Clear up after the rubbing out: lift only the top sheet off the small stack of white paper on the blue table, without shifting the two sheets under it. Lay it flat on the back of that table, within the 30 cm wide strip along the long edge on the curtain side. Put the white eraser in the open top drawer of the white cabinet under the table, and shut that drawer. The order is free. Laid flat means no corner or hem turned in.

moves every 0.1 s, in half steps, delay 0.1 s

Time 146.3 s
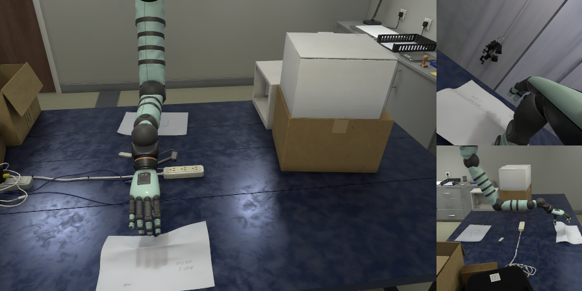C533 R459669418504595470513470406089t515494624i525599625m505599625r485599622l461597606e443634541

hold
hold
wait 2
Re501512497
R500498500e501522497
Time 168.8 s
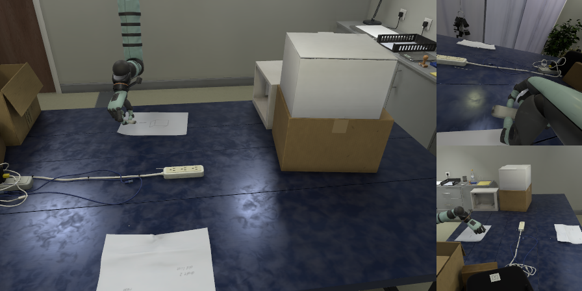C533 R409680569531593483461496408008t515529608i522559609m505545563r488543557l472540552e396661680

R494488572
R496486566498498501500
R496490550498498501500
R497494536498498501500i500495498r500500499
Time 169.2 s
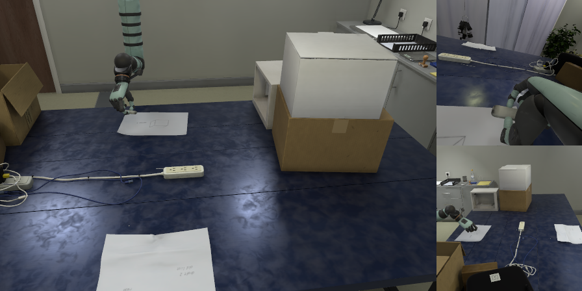C533 R407677584530593481463493407008t515529608i522559609m505545563r488543556l472541551e395663695

R498496517t502505499i500496498
R500498504t501503499i500497499m500499501r500500501l500499501
Rm500499503r500499502l500499502
R502500499r500499503l500499502
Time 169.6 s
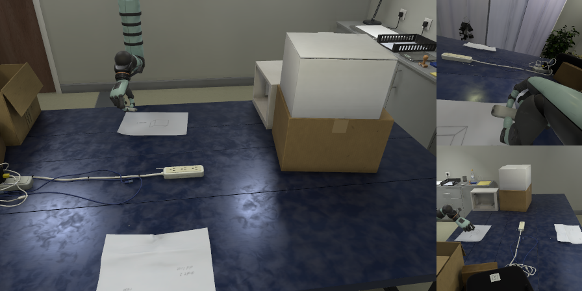C533 R407676588530593481464493407008t515529608i522559610m505545563r488543556l472540551e394663700

Rm500500503r500499503l500499502
B497504504
B490512511
B482521520
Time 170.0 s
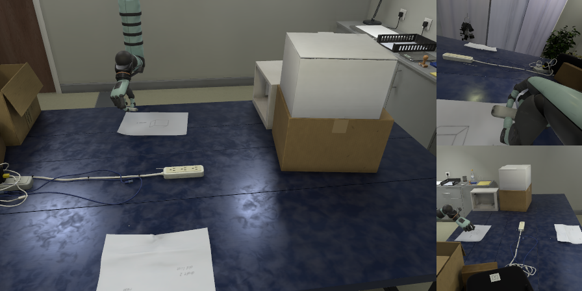C533 R408676589530593481465493407008t515528608i522559610m505544567r488542560l473539554e395663701

B475528528
B469535534
B463540539
B459544544
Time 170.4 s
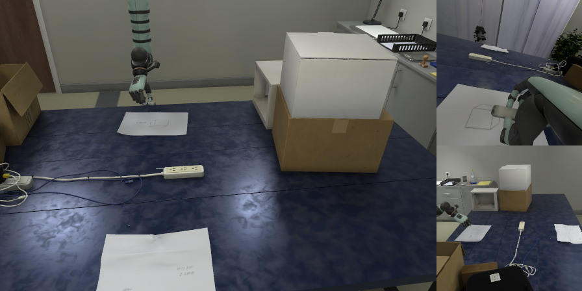C533 R428676606532593484473493404008t515528608i522559610m505544567r488542560l473539554e403663714

B457546546
R500500500499500498500 B457547547
B458546546
B460543543
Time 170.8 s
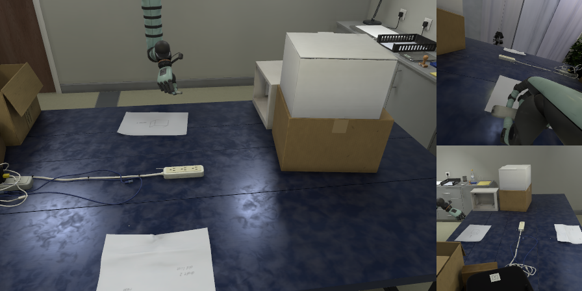C533 R456676636534593489487493401008t515528608i522559610m505544567r488542560l473539554e415663739

B464539539
B469534534
B476527527
B483519519
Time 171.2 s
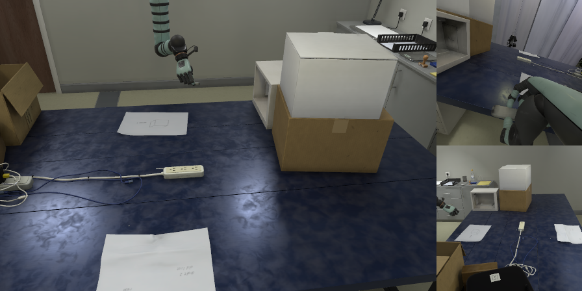C533 R475677663535593493499493400008t515528608i522559610m505544567r488542560l473539554e423663762

R499498496 B490511511
B497504504
B503505500
B507511499
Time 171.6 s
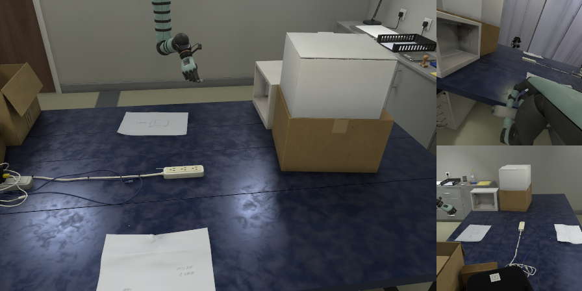C533 R479677670536593494502493400008t515528608i522559610m505544567r488542560l473539554e424663769

B511518500
B514525500
B517532500
B520537500
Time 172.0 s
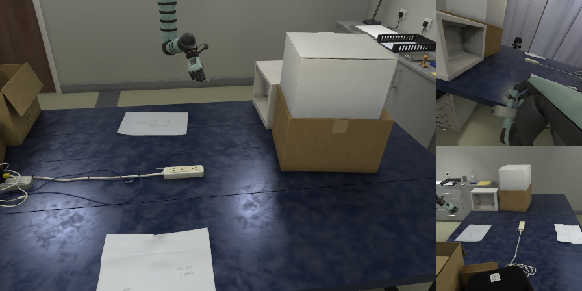C533 R489676671536593494502493400008t515528608i522559610m505544567r488542560l473539554e433663770

B522542501
B525546501
B528551500
B530554500
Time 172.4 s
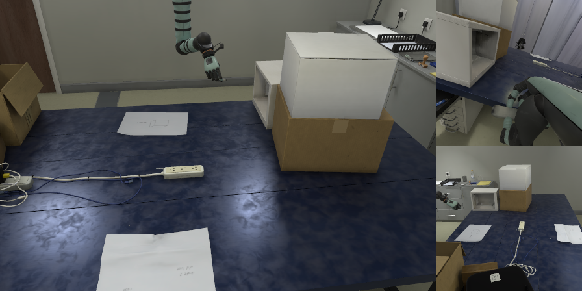C533 R511676674536593494502493400008t515528608i522559610m505544567r488542560l473539554e453663773

B531557500
B532559500
B533560500
B533560500
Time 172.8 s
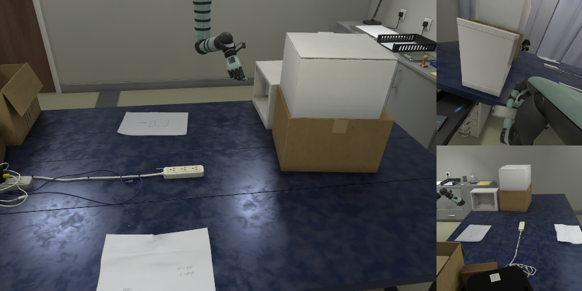C533 R541676678536593494502493400008t515528608i522559610m505544567r488542560l473539554e482663777

B533560500
B533560500
B532559501
B531556501
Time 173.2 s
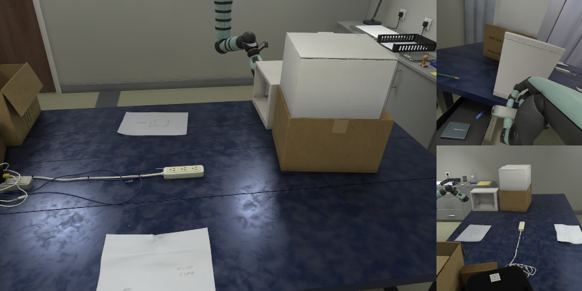C533 R571676682536593494502493400008t515528608i522559610m505544567r488542560l473539554e513663781

B529553500
B527549500
B525545500
B522540500
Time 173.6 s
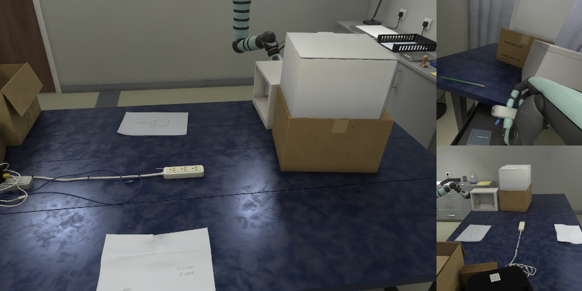C533 R600676687536593494502493400008t515528608i522559610m505544567r488542560l473539554e545663786

B519535500
B516529500
B513523500
B509517500
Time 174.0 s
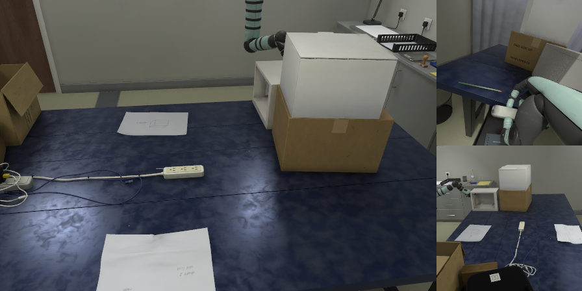C533 R614676689536593494502493400008t515528608i522559610m505544567r488542560l473539554e558663788

B505510500
hold
hold
hold
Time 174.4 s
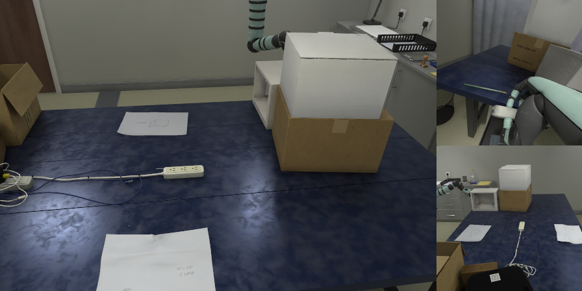C533 R618676689536593494502493400008t515528608i522559610m505544567r488542560l473539554e563663789

hold
hold
hold
hold
R500508500e500508500
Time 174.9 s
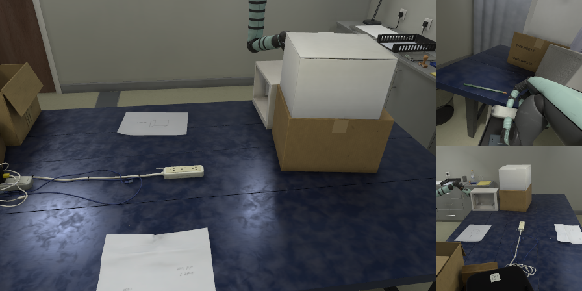C533 R618676689536593494502493400008t515528608i522559610m505544567r488542560l473539554e563663789

R500522500e500522500
R500534500e500536500
R500544500e500540500
R500552500e498540504
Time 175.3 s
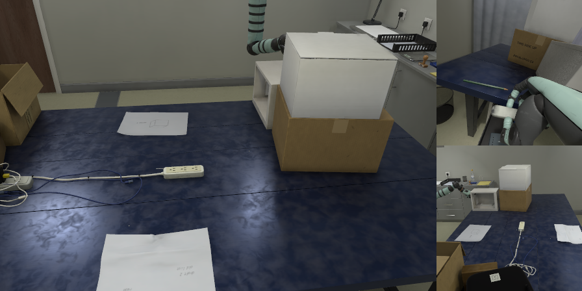C533 R618682689536593494502493400008t515528608i522559610m505544567r488542560l473539554e563667789

R500548500e498540504
R500540500e500540500
R500538500e500540500
R500538500e500540500
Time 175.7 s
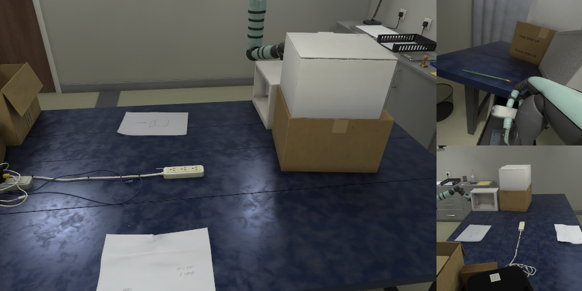C533 R618693689536593494502493400008t515528608i522559610m505544567r488542560l473539554e563676789

R500538500e500540500
R500540500e500540500
R500540500e500540500
R500538500e500540500
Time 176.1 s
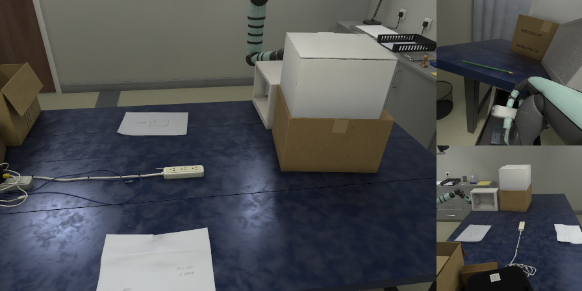C533 R618702689536593494502493400008t515528608i522559610m505544567r488542560l473539554e563685789

R500536500e500540498
R500534500e502540498
R500526500e502538496
R500514500e502522496
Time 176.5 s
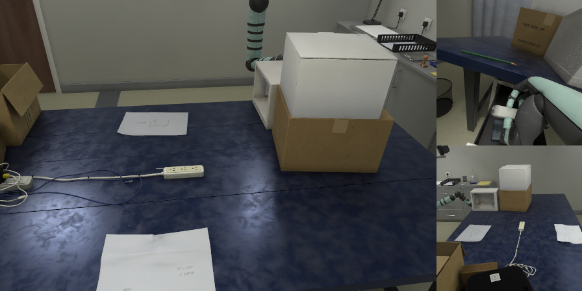C533 R618710689536593494502493400008t515528608i522559610m505544567r488542560l473539554e563694789

hold
hold
hold
hold
R501518490502500500500
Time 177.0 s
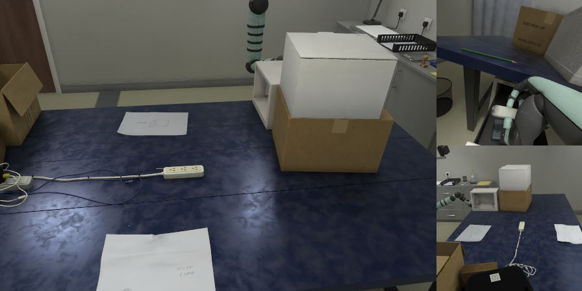C533 R618711689536593494502493400008t515528608i522559610m505544567r488542560l473539554e563697789

R501536478504500502500
R501546470504500502500
R502552468506500501500
R502556468506502501500t502503499m500499501l500500501
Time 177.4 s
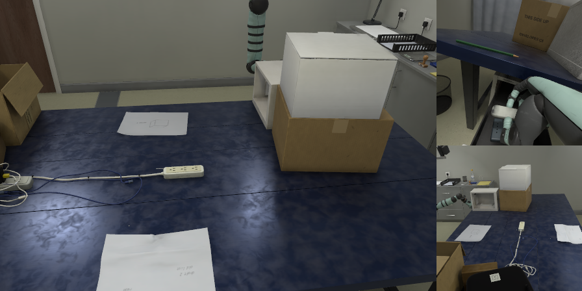C533 R618717685535594496502495400008t515528608i522559610m505544567r488542560l473539554e564697786

R502556466506502499500t502504499i500496498m500499500
R502556468506500499500i500495498m500500499r500500499l500500499
R500554466504500502500t501505498i500495497m500501498r500500498
R502550464504502502500t501506498i500494497m500501498l500501498
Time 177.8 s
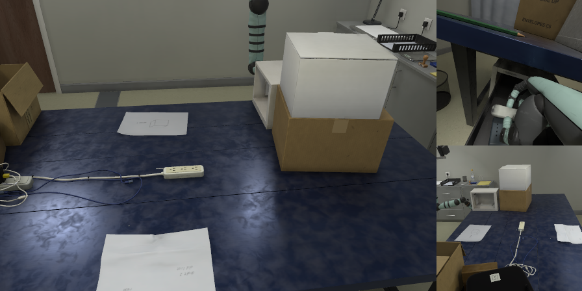C533 R619730678535594501502501400008t516528608i522559610m505544567r488542560l473539554e567697780

R504546461504502502500m500501497r500501498l500501498
R503542457r500501498
R505538457
R505534457
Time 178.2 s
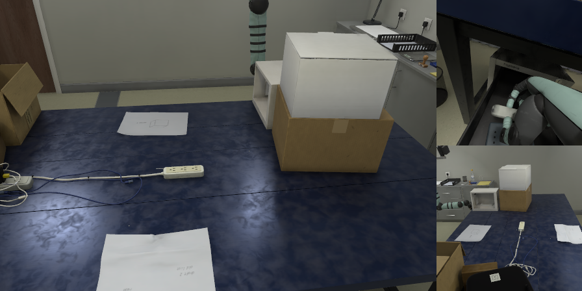C533 R620741669534594504501504400008t516528608i522559610m505545564r488543557l472540552e569695772

R505532457
R505530459
R504528467
R502524482
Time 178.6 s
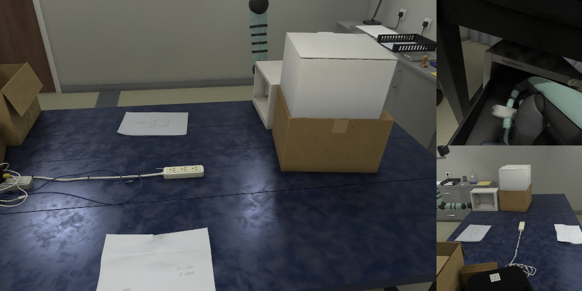C533 R621748660534594504501504400008t516528608i522559610m505545563r488543556l472540552e572693763

R499522492
R500520498m500500499l500500499
R500520500t501504499i500497498m500499500
R500512500t500503500i500497499m500499502r500499502l500500501
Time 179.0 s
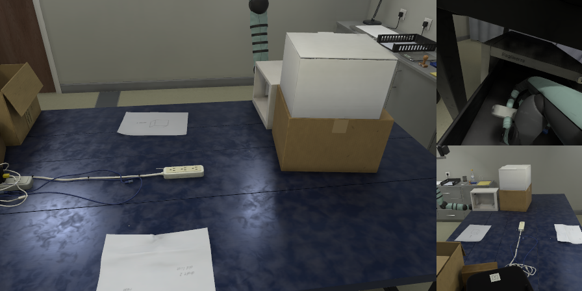C533 R621753657534594504501504400008t516528608i522559610m505545563r488543556l472540551e573692759

Rt500503499m500499503r500499503l500499503
Rm500500503
Rm500500503
Rt501502499i500498498m500500501
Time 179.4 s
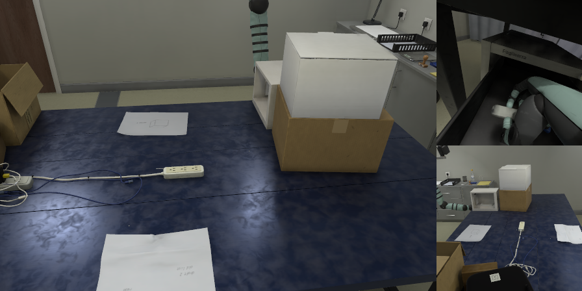C533 R621755657534594503501503400008t516528608i522559610m505544565r488542559l473539553e573692759

Rt500501500i500499500m500500499
Rt500499500i500501500r500500499l500500499
hold
Rt500499500i500501500
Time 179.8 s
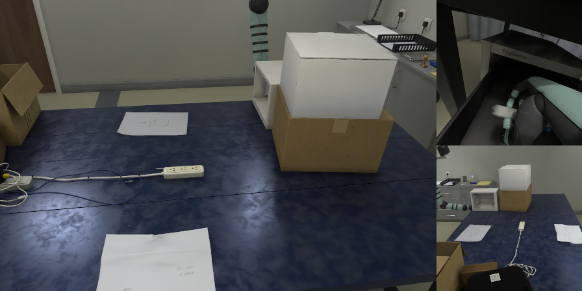C533 R621755657534594503501503400009t516528608i522560610m505544566r488542559l473539554e573692759

Rt500499500i500501500
Rt500496500i500503500
Rt500493500i501508500m500499502r500499503l500500502
Rt500495500i501508499m500499505r500499505l500499504
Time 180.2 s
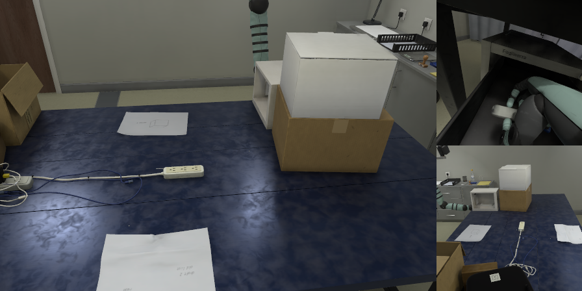C533 R621755657534594503501503400013t515525608i522562610m505544565r488542558l473539553e573692759

Rt500499500m500500506r500499505l500499505
Rt500502500m500500506r500499504l500499504
Rr500500503
Rr500500502l500500502
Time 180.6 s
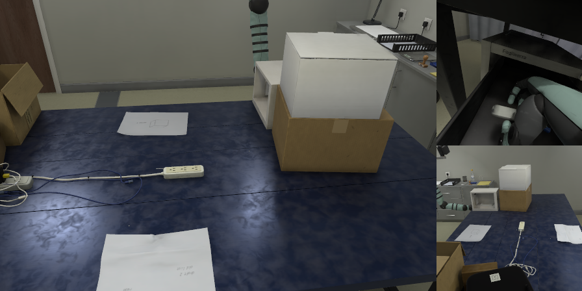C533 R621755657534594503501503400019t515522608i523569609m505543572r489540564l473538558e573692759

Rm500500501
Rr500500501
R500498500
R500484500
R500470500
R498464504
